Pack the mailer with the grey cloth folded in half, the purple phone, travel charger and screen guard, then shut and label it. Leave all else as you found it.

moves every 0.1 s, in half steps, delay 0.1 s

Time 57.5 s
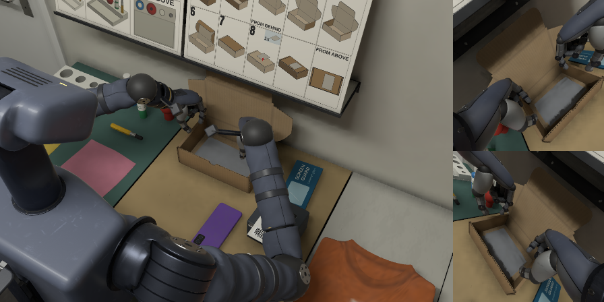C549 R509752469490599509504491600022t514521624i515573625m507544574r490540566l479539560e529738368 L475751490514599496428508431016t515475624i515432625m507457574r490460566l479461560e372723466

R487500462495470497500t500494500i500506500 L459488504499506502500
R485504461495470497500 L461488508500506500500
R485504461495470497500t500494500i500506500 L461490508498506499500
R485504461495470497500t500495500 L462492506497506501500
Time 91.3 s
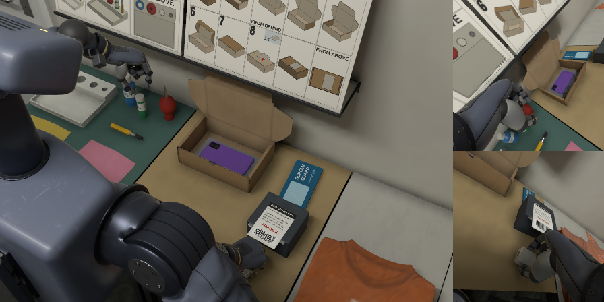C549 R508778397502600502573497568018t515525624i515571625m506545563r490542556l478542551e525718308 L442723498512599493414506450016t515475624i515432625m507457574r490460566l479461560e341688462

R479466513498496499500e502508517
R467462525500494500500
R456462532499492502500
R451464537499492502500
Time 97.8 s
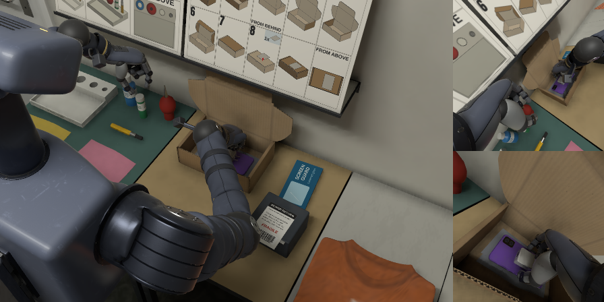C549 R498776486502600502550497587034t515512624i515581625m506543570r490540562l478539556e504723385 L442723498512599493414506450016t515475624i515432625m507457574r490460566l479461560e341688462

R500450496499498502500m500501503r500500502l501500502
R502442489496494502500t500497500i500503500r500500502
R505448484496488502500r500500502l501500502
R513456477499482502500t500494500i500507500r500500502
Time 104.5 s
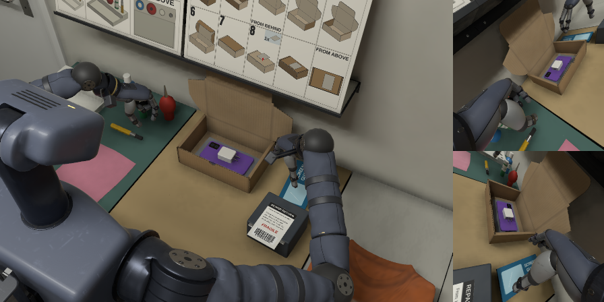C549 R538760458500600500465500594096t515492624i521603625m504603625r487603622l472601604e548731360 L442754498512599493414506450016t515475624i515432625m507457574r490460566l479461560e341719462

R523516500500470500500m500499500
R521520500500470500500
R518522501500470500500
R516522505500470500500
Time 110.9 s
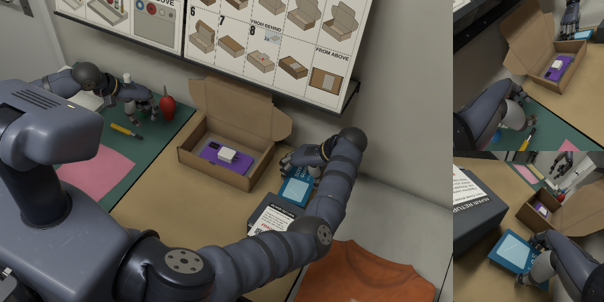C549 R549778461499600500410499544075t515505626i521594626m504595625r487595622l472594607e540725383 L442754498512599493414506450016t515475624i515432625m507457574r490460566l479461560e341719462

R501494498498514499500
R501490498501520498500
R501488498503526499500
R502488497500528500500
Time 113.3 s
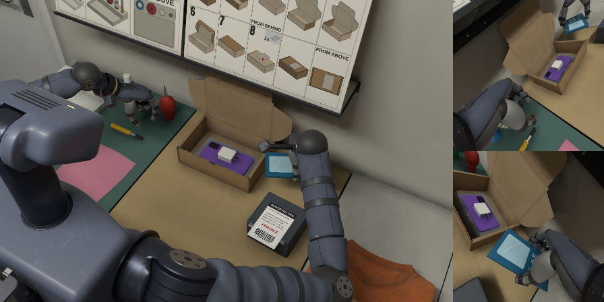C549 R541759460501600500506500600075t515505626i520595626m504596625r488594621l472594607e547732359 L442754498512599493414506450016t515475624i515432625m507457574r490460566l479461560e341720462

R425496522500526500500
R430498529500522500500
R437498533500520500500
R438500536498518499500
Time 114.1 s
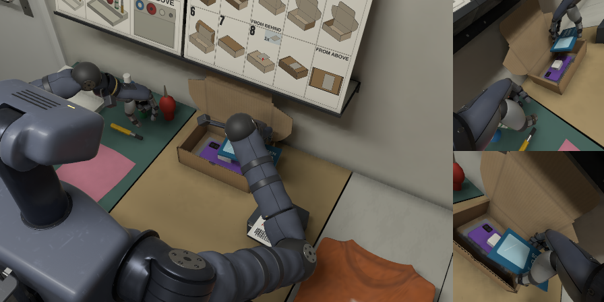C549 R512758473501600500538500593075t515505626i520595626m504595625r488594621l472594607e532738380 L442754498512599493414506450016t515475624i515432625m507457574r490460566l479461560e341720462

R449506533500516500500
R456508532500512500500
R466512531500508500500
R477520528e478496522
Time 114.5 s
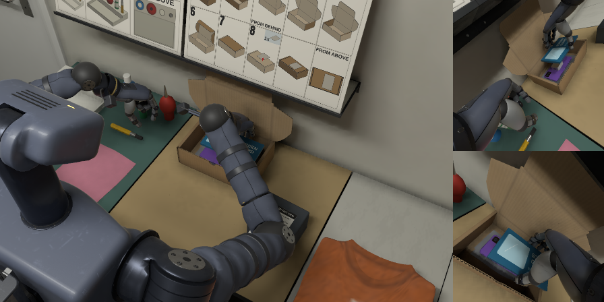C549 R500759480500600499548500588075t514505626i521594626m504595625r487594621l472593608e522739390 L442754498512599493414506450016t515475624i515432625m507457574r490460566l479461560e341720462

R485528522500502500500e484498512
R493530512t501513500m500497500r501498500
R498528503
R500528500
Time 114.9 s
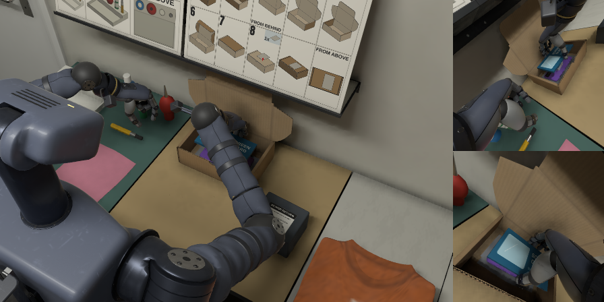C549 R497765485500600499550501587075t515505626i521594626m504595625r487593621l472593608e518739394 L442754498512599493414506450016t515475624i515432625m507457574r490460566l479461560e341719462

R501526498
R500522500
R500516500
R500508500
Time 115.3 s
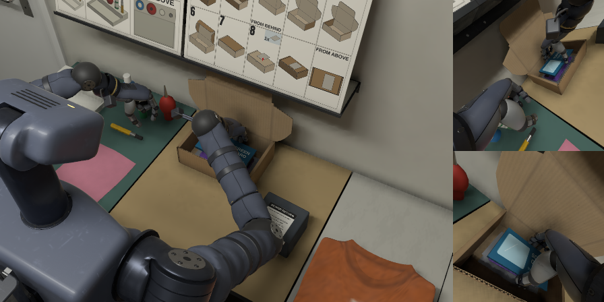C549 R497771485500600499550501587075t515505626i521594626m504595625r488593621l472593608e517741392 L442754498512599493414506450016t515475624i515432625m507457574r490460566l479461560e341719462

hold
hold
R501500498
R500502500
R500504500
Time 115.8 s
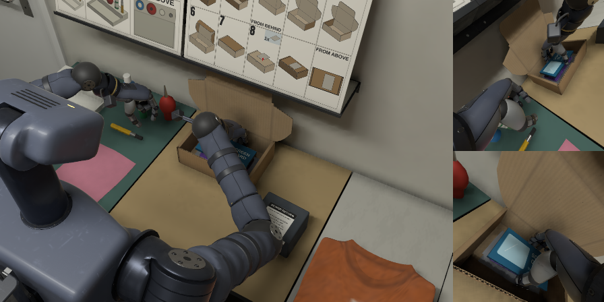C549 R497772485500600499550501587075t515505626i521594626m504595625r488593621l472593608e517741392 L442754498512599493414506450016t515475624i515432625m507457574r490460566l479461560e341719462

R500504500
R500504500
R500504500503500499500
R499504497
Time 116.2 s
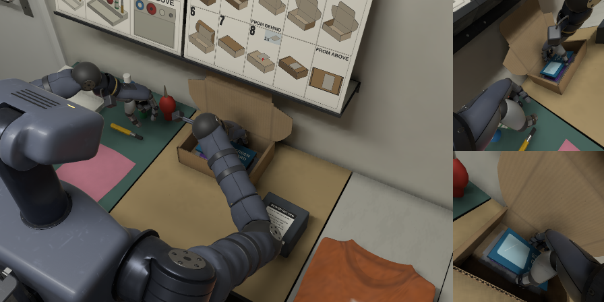C549 R497773486500600499550500587075t515505626i521594626m504595625r488593621l472593608e516742392 L442754498512599493414506450016t515475624i515432625m507457574r490460566l479461560e341719462

R499504497
R500506500
R500506500
R500498500t502513500r499497501
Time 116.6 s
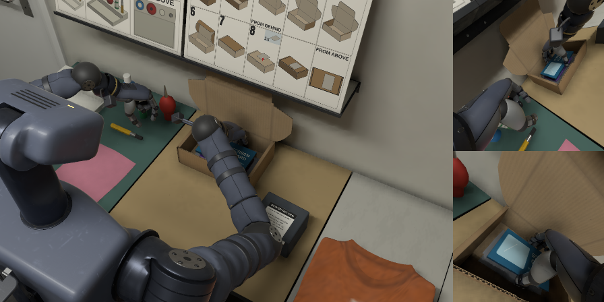C549 R497774485501600501550499587075t515505626i521594626m504595625r488593621l472593608e516742391 L442754498512599493414507450016t515475624i515432625m507457574r490460566l479461560e341719462

hold
hold
Rt500513500i500490501r500499500
hold
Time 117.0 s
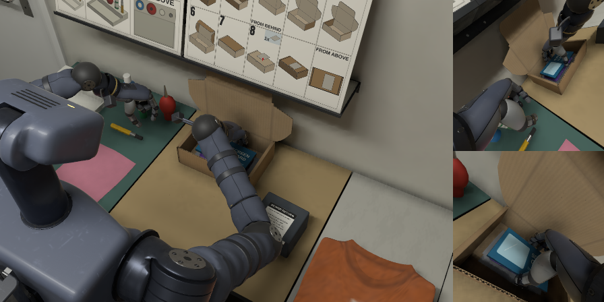C549 R497773486501600500550499587075t516505626i521594626m504595625r487593622l472593608e516742391 L442754498512599493414506450016t515475624i515432625m507457574r490460566l479461560e341719462

hold
hold
hold
R499500497
hold
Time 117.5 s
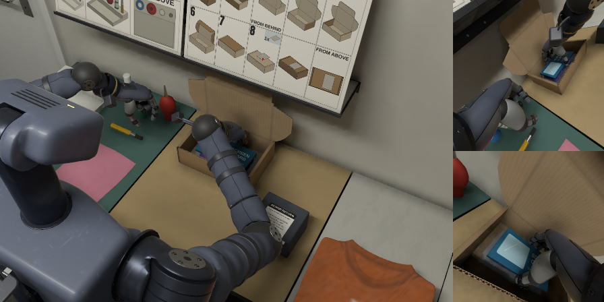C549 R497773485501600500550499587075t516505625i521594626m504595625r487593621l472593608e516742391 L442754498512599493414506450016t515475624i515432625m507457574r490460566l479461560e341719462

Rt500507500i500495500m500498500r500499500
Rt501500500i500499500m500499500r500499500
R500498500499502502500t500499500i500502500m500502500r500502500l500501499
R500496500t500498501i500503501m500503500r500504500l500503499
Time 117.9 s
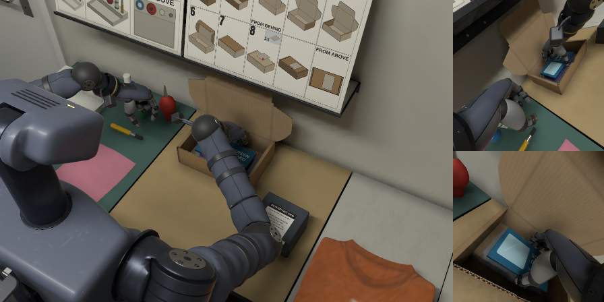C549 R497773485501600500550500587077t516503625i521595626m504595625r488593621l472593608e516742391 L442754498512599493414506450016t515475624i515432625m507457574r490460566l479461560e341719462

R498488499t500497500i500503500m500504500r500504500l500504498
R499476497t500498500i500501500r500503500
R500462496t500495500m500502500r500505500l499507497
R500450496t499494499i500503499l499507497
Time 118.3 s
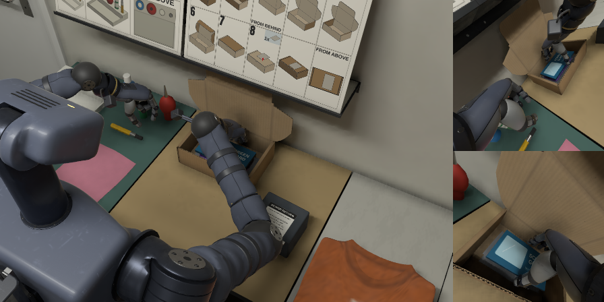C549 R496770485500600500551500586082t516500626i521595627m504599626r487597622l473593608e517742392 L442754498512599493414506450016t515475624i515432625m507457574r490460566l479461560e341719462

R501446494501500505500t499494499i500505499m500502500r500504500l499507497
R505452491505498512500i500506498
R511460485510498519500t500497499i500506498m500502500r500502500l500502499
R516464479512496523500i500505499
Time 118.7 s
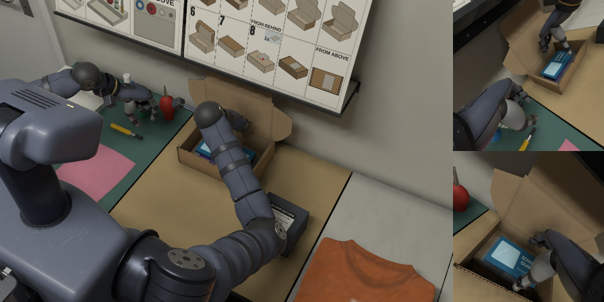C549 R497759483494600503550501587091t515493625i521598627m504601626r487602622l472601604e519739392 L442754498512599493414506450016t515475624i515432625m507457574r490460566l479461560e341719462

R522464474513496526500t500497499i500506498m500502499r500502500l500502499
R527464469515498527500m500502500
R528468468515498527500t500498500i500503499m500502500r500502500
R530468469515496527500e530510448
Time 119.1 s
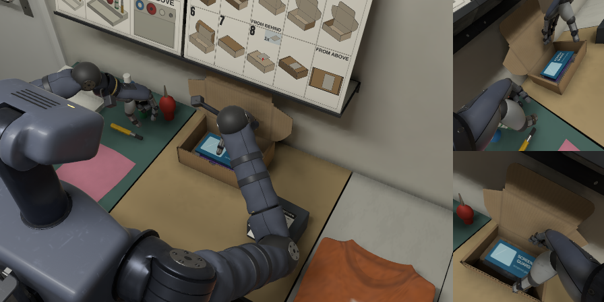C549 R501751478474596513548501588096t515490624i521603625m504604625r487604622l472603603e525742383 L442754498512599493414506450016t515475624i515432625m507457574r490460566l479461560e341719462

R532470468515496527500t500498500i500502500m500502500r500502500l500501499
R533472471515496527500r500501500
R533474475514496529500r500501500l500502499
R530474480512496528500
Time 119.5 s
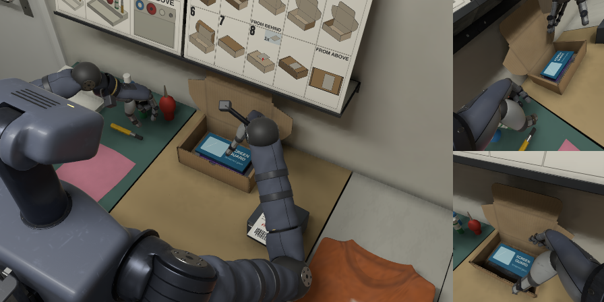C549 R507744471454586523545500589096t515489623i521604625m504606625r487606622l472601604e530745372 L442754498512599493414506450016t515475624i515432625m507457574r490460566l479461560e341719462

R528474484513496526500
R527476485512496528500
R527476485512496528500
R526478487512496528500
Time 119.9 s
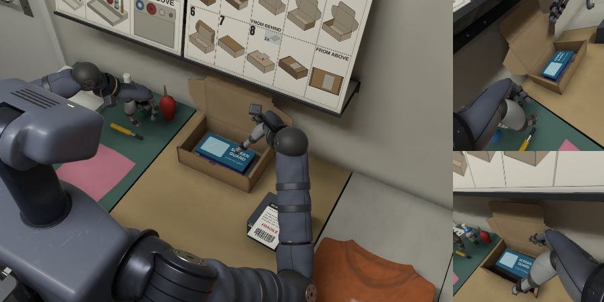C549 R513737468437572528542501591096t515488623i521604625m504606625r487607622l472605602e532747365 L442754498512599493414506450016t515475624i515432625m507457574r490460566l479461560e341719462

R526478487512494528500
R524480486512494528500
R525482489512496528500
R525482489512496528500
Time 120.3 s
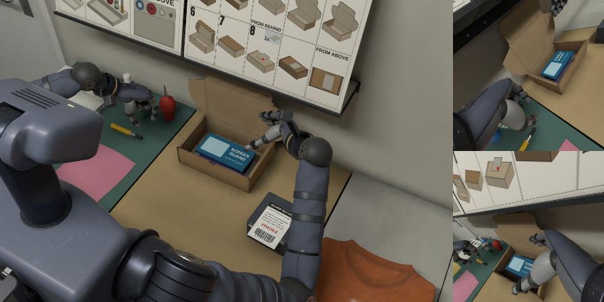C549 R518732465422554531538501593096t515488623i521604625m504606625r487607622l472605602e532749361 L442754498512599493414506450016t515475624i515432625m507457574r490460566l479461560e341719462

R519484490511496525500
R516488493508496518500
R509494496505498512500
hold
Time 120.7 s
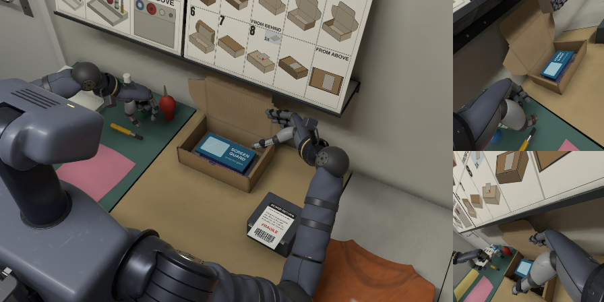C549 R522728463414538532535500594096t515488623i521604625m504606625r487607622l472605602e530750360 L442754498512599493414506450016t515475624i515432625m507457574r490460566l479461560e341719462

hold
hold
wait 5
Ri499502499m500488501r500493501l500499501
Ri497502499m500456487r500467498l502482507
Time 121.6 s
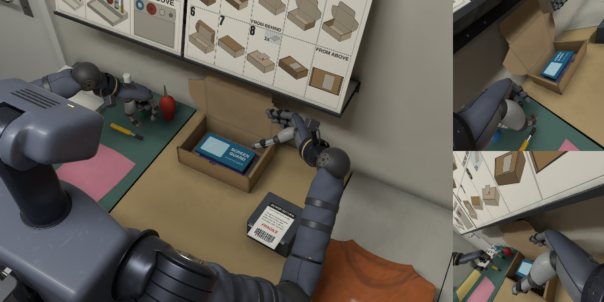C549 R522728463413537533535500594096t515488623i521604625m504605625r487607622l472605602e530751360 L442754498512599493414506450016t515475624i515432625m507457574r490460566l479461560e341719462

Ri495502499m501442463r502439474l505451500
Rm502458455r503447453l507438474
Rm502483468r503472454l505458452
Rr501494475l503486463
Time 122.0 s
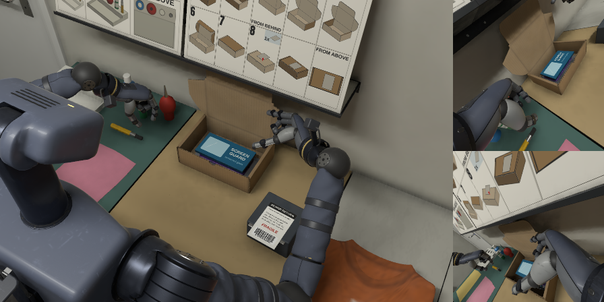C549 R522728463413537533535500594072t515488623i516605624m506545585r490542585l478542589e530751360 L442754498512599493414506450016t515475624i515432625m507457574r490460566l479461560e341719462

Rm500499494l500502484
Rm500500496r500500498l500502495
Rr500500498
Rr500501496l500500498
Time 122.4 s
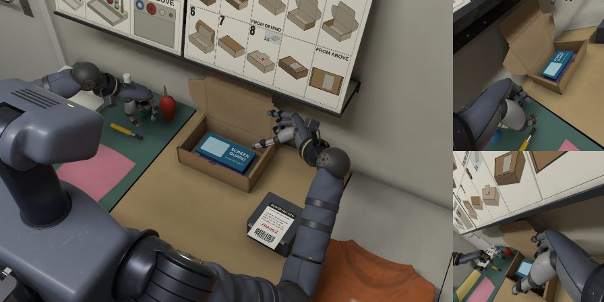C549 R522728463413537533535500594071t515488623i516605624m506543575r490539570l479539561e530751360 L442754498512599493414506450016t515475624i515432625m507457574r490460566l479461560e341719462

Rr500500498
Rr500500498
Rr500500499
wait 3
R508494507502504501500t500506502i500498501
R514488515504512505500t500512503i500494502m500500498r500500498l501500499
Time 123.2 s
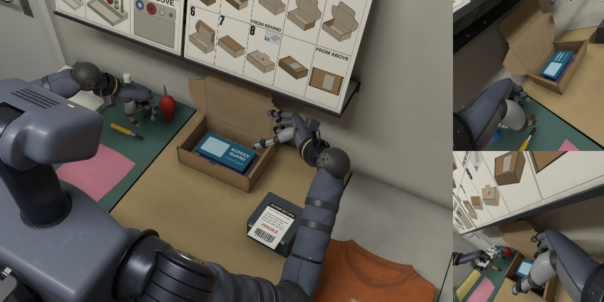C549 R522728463413537533535500594071t515488623i516605624m506543575r490540566l478539560e530751360 L442754498512599493414506450016t515475624i515432625m507457574r490460566l479461560e341719462

R520484525507518508500t500509501i499494501m500500499r500500499l501500500
R523482532510524510500t500508500i499487501
R524482535510526510500t500508499i500489500m500500501r500500501
R522488534510526510500t500509500i500490500
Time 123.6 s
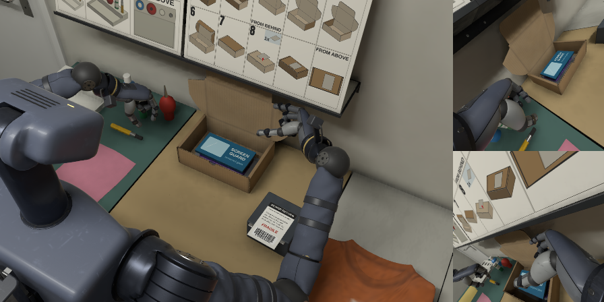C549 R526724469416530545547498588055t515500625i515596626m506543574r490540566l479539560e528752362 L442754498512599493414506450016t515475624i515432625m507457574r490460566l479461560e341719462

R522492534510526510500t500511500i500490500
R519496532508526509500t500511500i500489500
R516496537506516506500t500510500i500490500
R511498541t500501500i500499500
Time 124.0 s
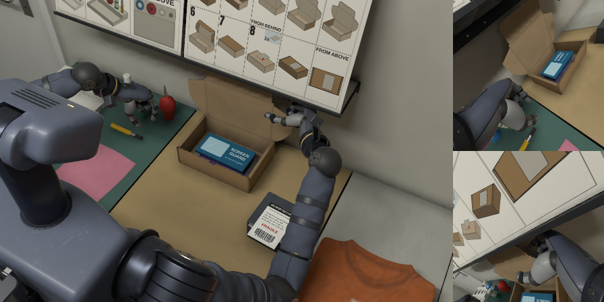C549 R532722477425520563564496577035t515512625i515581626m506543574r490540566l479539560e523754365 L442754498512599493414506450016t515475624i515432625m507457574r490460566l479461560e341719462

R502498536t501506499i501493499m500500498r500501498l500500498
R495500529t500503500i500497500m500501500r500501500l500499500
R487500523t500500499i500498500
R481500517t500506499i500493499m500500499r500500499l500500499
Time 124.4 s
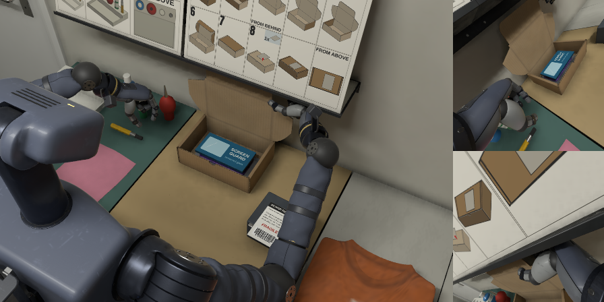C549 R532722485426519564565496576024t516519624i516574625m506543573r490541565l479539559e522752371 L442754498512599493414506450016t515475624i515432625m507457574r490460566l479461560e341719462

R477502517t500501500i499500500m500500501r500499500l500501500
R474504517i500502500m500500501
R478504515m500500501r500500501l500500501
R482502511i500501500
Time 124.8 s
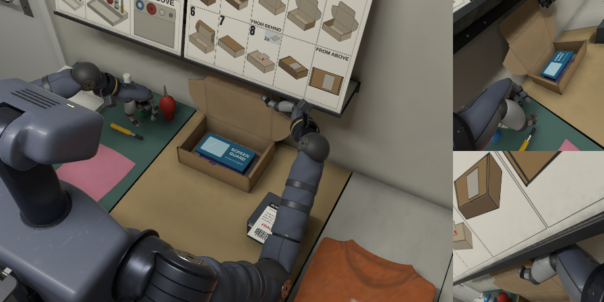C549 R527722489426519564565496576023t515520624i515573625m506544574r490540566l479539559e520752374 L442754498512599493414506450016t515475624i515432625m507457574r490460566l479461560e341719462

hold
R497500501
hold
hold
Re513498494
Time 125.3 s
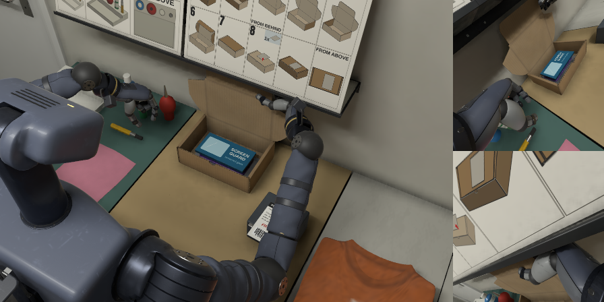C549 R525723491426519565565496576024t515520624i515574625m506544574r490540566l478539560e518752375 L442754498512599493414506450016t515475624i515432625m507457574r490460566l479461560e341719462

Re537488480
Re554478471
Re556472470
Re554468474
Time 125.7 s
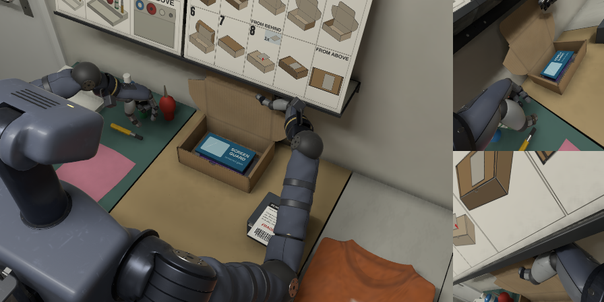C549 R525723491426519565565496576024t515520624i515574625m506544574r490540566l478539560e525750371 L442754498512599493414506450016t515475624i515432625m507457574r490460566l479461560e341719462

Re553462475
Re550460478
Re537468484
hold
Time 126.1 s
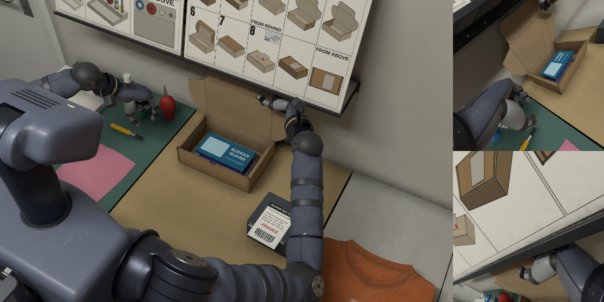C549 R525723491426519565565496576024t515520624i515574625m506544574r490540566l478539560e537742366 L442754498512599493414507450016t515475624i515432625m507457574r490460566l479461560e341719462

hold
hold
R500502500t500505500i500495500
R500502500500502500500
Rt500505500i500495500
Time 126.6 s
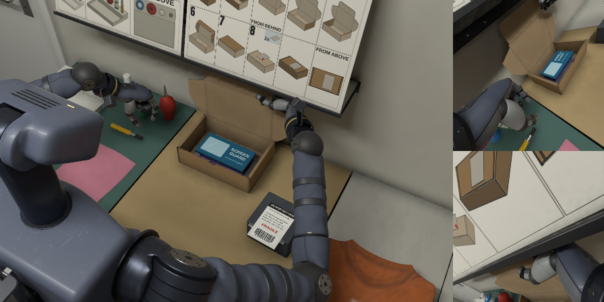C549 R525723491426519565565496576022t515521624i515573625m506544574r490540566l478539560e539740365 L442754498512599493414506450016t515475624i515432625m507457574r490460566l479461560e341719462

R498500499t500504500i500495500
Rt500504500i500495500
Rt500504500i500495500
Rt499504500i500494500
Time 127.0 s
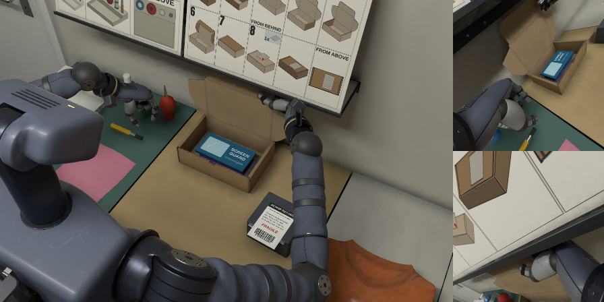C549 R525723491427519565566496575013t516527624i515566626m506544574r490540566l478539560e539740365 L442754498512599493414506450016t515475624i515432625m507457574r490460566l479461560e341719462

Rt499504500i500494500
Rt500504500i501494500
Rt500504500i501495500
Rt500504500
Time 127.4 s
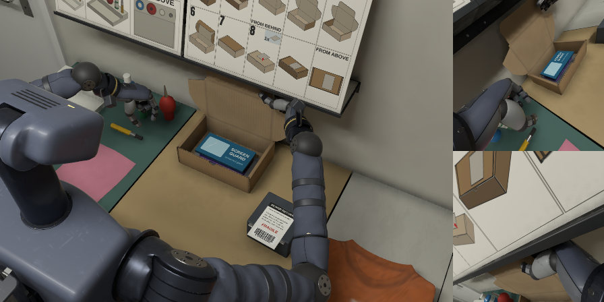C549 R525723491427519565566496575005t515532624i516559626m506544574r490540566l478539560e539740365 L442754498512599493414506450016t515475624i515432625m507457574r490460566l479461560e341719462

hold
Rt501505499i501494498m500500499r500500499l501500499
Rt500503500i500496500m499500500r499500500l501500500
Rt500504500i500496500r499500500
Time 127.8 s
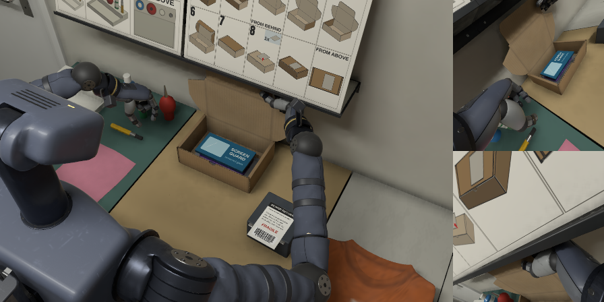C549 R525723491427519565566496575000t515536624i517555625m506544574r490540566l479539560e539740365 L442754498512599493414506450016t515475624i515432625m507457574r490460566l479461560e341719462

Rt500503499i500497499
Rt501512495i502488494m501500498r501500498l500500498
R500500500t502520491i504480489m501500497r501500497
Rt503522490i505478488m501500497l501500497
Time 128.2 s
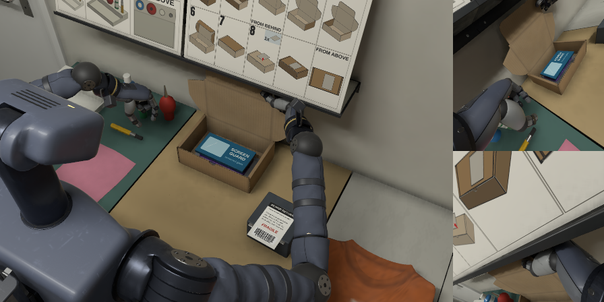C549 R525723491427519565566496575000t515539624i517552625m506544574r490540566l479539559e539740365 L442754498512599493414506450016t515475624i515432625m507457574r490460566l479461560e341719462

Rm500500497r500500497
Rt502521491m500500497r500500497l501501497
Rm500500497r500500497
R501498498m500500497r500500497l500500498
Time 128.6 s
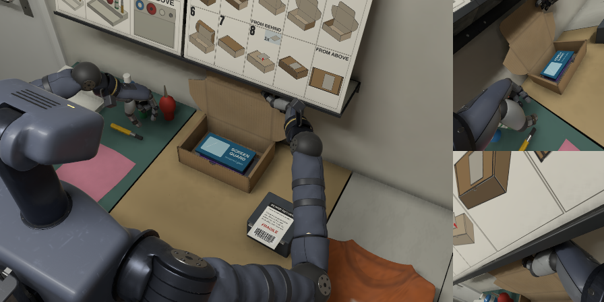C549 R525723491427519565566496575000t515540623i517552624m507544569r490540561l479540555e539740365 L442754498512599493414506450016t515475624i515432625m507457574r490460566l479461560e341719462

Rm500500497r500500497l500500498
hold
Rm500500497r499501498l500501498
hold
hold
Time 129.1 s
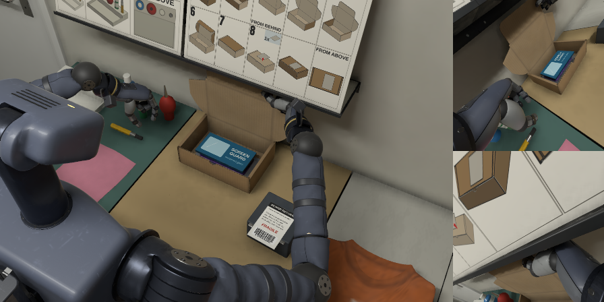C549 R525723491427519565566496575000t515540623i517552624m507544565r490540557l479540552e539740365 L442754498512599493414506450016t515475624i515432625m507457574r490460566l479461560e341719462

R499498495510498490500m500501498r500501499l500501499
R496500491522494482500
R494502490525494480500
R494502490524494479500r500502499
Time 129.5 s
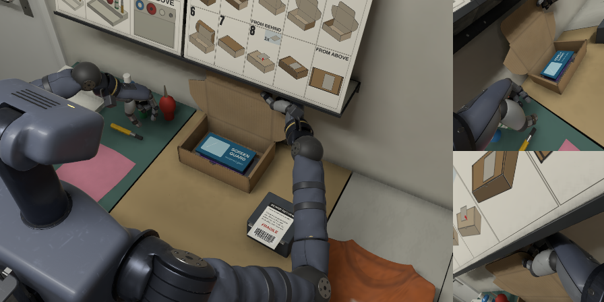C549 R525723490427519565563483576000t516540623i517552624m507545562r490541556l478542551e539741363 L442754498512599493414506450016t515475624i515432625m507457574r490460566l479461560e341719462

R494502490524494479500
R493504492525496480500
R495504493526496478500
R495506493525494477500
